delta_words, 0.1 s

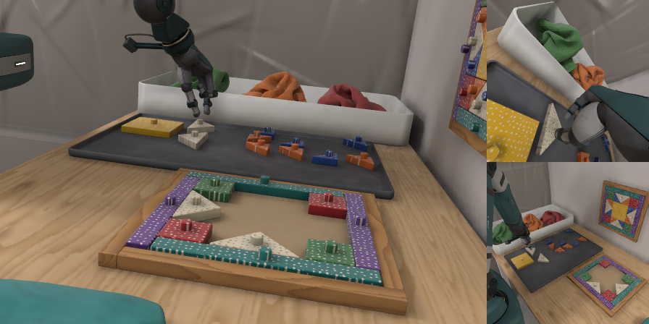R -70 193 1025, 23 96 -14, 52 0 86, 11, tips 15 28 125, 16 65 126, 7 43 74. Base. Camera 1033, 3 28 96, 100 -9 0

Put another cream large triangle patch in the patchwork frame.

R left 1 down 14 tipaway 0t500499500i500500500m500500500 B500500500
